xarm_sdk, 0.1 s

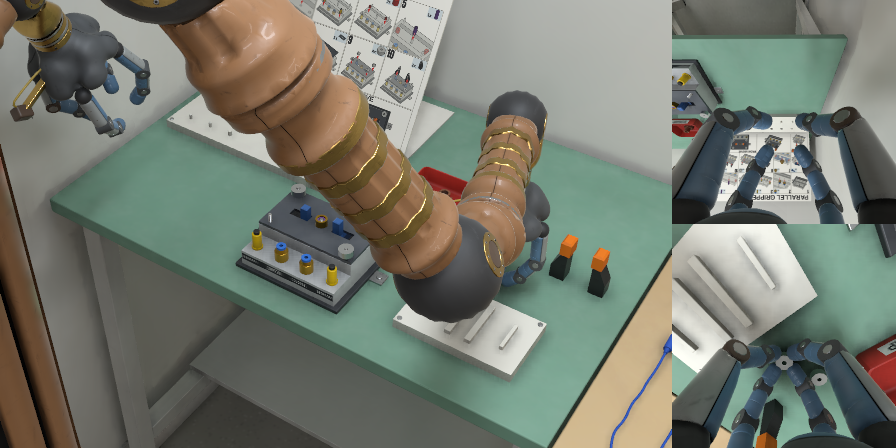R 651 -231 19, 0 0 -100, 95 30 0, 19, tips 0 -19 178, 20 0 178, 0 19 178, -19 1 177. L 380 303 221, 46 7 -88, -72 61 -33, 50, tips 0 35 179, 35 0 179, 0 -35 179, -34 0 179. Base. Camera -348 -800 1102, 56 50 -66, 67 -74 0
right.set_servo_cartesian([651.0, -230.5, 19.3, 180.0, 0.1, 107.5])
right.set_gripper_position(81)
right.move_thumb(0.0, -19.0, 178.1)
right.move_index(19.7, -0.5, 177.6)
right.move_middle(-0.1, 19.2, 177.9)
right.move_ring(-18.8, 0.5, 177.5)
left.set_servo_cartesian([380.3, 302.8, 221.2, -159.6, 19.3, -123.5])
left.set_gripper_position(217)
left.move_thumb(0.0, 34.8, 179.2)
left.move_index(35.0, 0.0, 178.9)
left.move_middle(0.0, -34.6, 178.9)
left.move_ring(-34.1, 0.0, 178.7)
base.move(0.0, 0.0, 0.0)

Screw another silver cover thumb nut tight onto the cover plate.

right.set_servo_cartesian([651.3, -230.2, 24.3, 180.0, 0.1, 107.5])
right.set_gripper_position(16)
right.move_thumb(0.0, -11.0, 174.1)
right.move_index(8.7, 0.5, 172.6)
right.move_middle(-0.1, 7.2, 171.9)
right.move_ring(-7.8, -0.5, 172.5)
left.set_servo_cartesian([380.3, 302.7, 221.2, -159.6, 19.3, -123.5])
left.set_gripper_position(214)
left.move_thumb(0.0, 34.5, 178.3)
left.move_index(34.9, 0.0, 178.5)
left.move_middle(0.0, -34.4, 178.4)
left.move_ring(-34.4, 0.0, 178.4)
base.move(0.0, 0.1, 0.0)
